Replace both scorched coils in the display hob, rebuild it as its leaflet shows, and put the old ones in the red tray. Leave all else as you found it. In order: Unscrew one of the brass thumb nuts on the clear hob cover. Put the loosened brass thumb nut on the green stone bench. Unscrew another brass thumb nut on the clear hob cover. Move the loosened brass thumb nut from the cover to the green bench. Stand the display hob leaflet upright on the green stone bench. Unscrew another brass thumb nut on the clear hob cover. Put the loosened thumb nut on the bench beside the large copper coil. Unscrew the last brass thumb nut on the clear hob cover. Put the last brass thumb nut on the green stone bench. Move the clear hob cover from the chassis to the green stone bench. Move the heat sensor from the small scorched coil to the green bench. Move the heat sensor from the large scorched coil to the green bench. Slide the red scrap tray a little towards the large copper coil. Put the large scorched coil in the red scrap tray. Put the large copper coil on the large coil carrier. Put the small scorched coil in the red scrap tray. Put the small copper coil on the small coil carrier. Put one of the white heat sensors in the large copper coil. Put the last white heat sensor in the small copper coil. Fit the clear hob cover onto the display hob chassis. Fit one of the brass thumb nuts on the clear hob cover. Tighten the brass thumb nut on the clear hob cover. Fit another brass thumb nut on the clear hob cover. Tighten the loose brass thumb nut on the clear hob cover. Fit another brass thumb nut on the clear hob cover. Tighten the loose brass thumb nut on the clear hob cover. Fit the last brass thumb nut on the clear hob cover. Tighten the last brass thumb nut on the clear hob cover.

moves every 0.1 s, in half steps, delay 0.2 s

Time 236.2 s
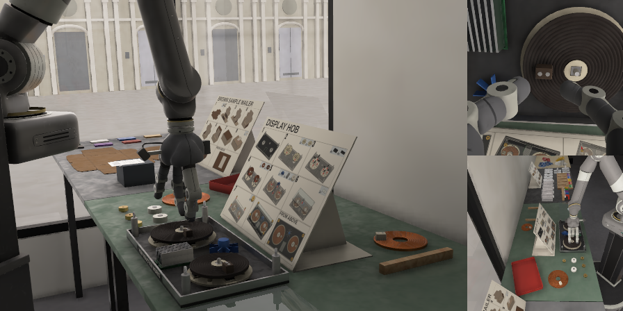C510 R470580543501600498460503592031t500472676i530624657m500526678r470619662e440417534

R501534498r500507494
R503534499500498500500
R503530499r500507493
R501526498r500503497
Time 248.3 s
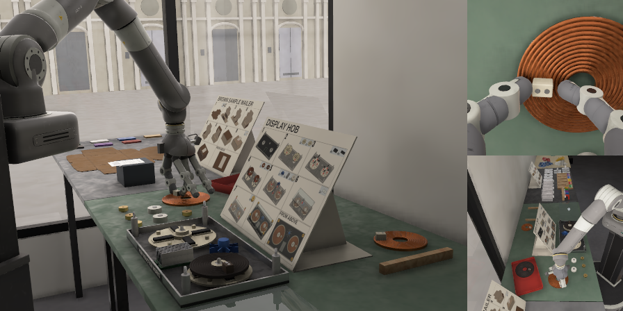C510 R452596655499600502569503428025t500475676i530623658m500523678r470625657e409449612

Rm500496500
hold
Rm500497501
Rm500497501
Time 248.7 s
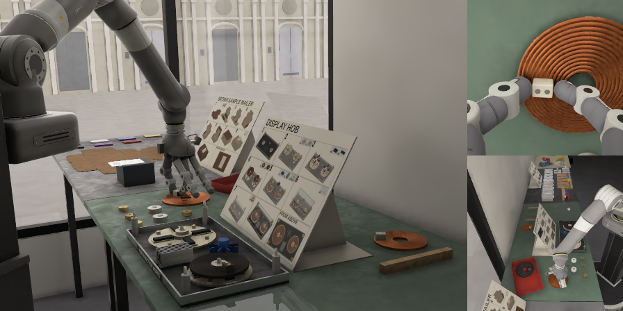C510 R452596655499600503569503428021t500474676i530623658m500518678r470625657e410449612

Rm500497501
Rt500511497i500499500m500485494r500498502
Rt500523491i500496503m500468483r500495505
Rt500532485i500493505m500457472r500491507
Ri500494505r500492507
Ri500496503m500457473r500492506
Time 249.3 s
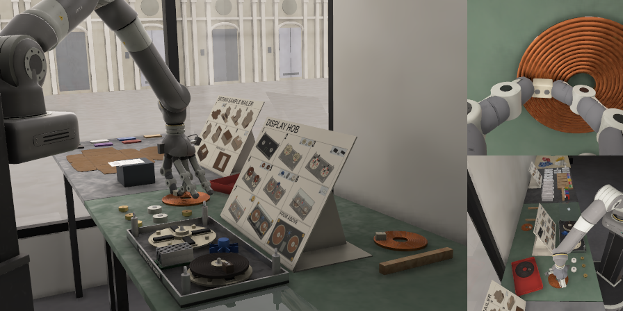C510 R452596655498600503569503428015t500477675i530615665m500515677r470619662e410449612

R497500501i500498501r500492506
R497492501i500498501r500492505
R499484502r500492505
R502470501500500500500r500493504
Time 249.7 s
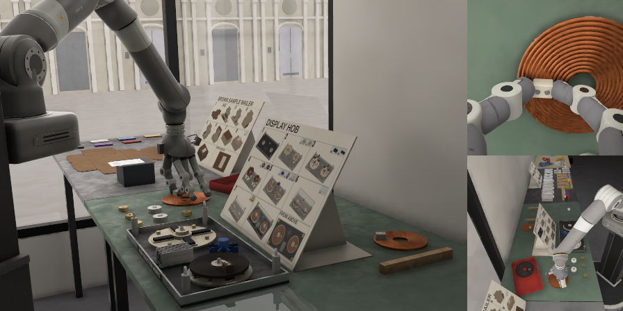C510 R452595656498600503569503428015t500477675i530605672m500515677r470608670e409449612

R501458498i500504498m500456473r500493504
R502436496500498500500
R500420491498494499500r500496502
R506408470498478499500
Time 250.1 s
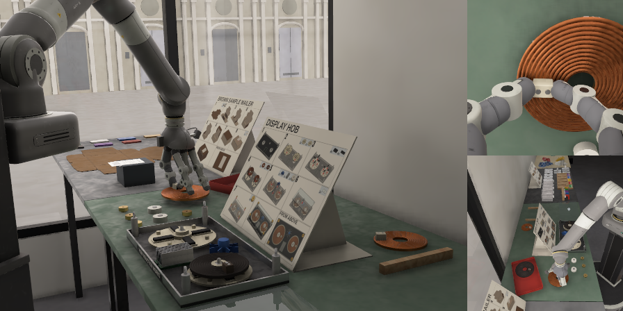C510 R452587655498600503569504428015t500478674i530606671m500516677r470601674e408442609

R511410441498458499500i500498501m500455472r500497501
R517436410498438499500
R518468391498424499500i500497501r500497501
R520488383498418499500i500497502r500497501
